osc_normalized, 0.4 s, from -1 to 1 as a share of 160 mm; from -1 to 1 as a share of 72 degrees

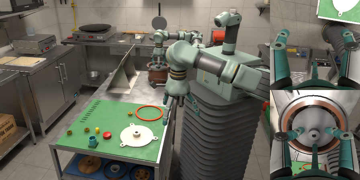R 94 -631 133, 1 -1 -100, -53 85 -1, 64, tips 0 -41 147, 34 20 146, -35 20 147. L 490 235 303, 0 0 -100, 0 -100 0, 142, tips 0 82 147, 71 -41 147, -71 -41 147. Base. Camera 905 842 779, -33 -82 -46, -92 39 -3

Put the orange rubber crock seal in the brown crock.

[0.320, 0.355, 0.209, 0.000, 0.000, 0.000, -0.51, 0.000, -0.076, 0.001, 0.066, 0.034, 0.001, -0.065, 0.035, 0.001, 0.000, 0.000, 0.000, 0.000, 0.000, 0.000, -1.00, 0.000, 0.000, 0.000, 0.000, 0.000, 0.000, 0.000, 0.000, 0.000, 0.000, 0.000, 0.000]
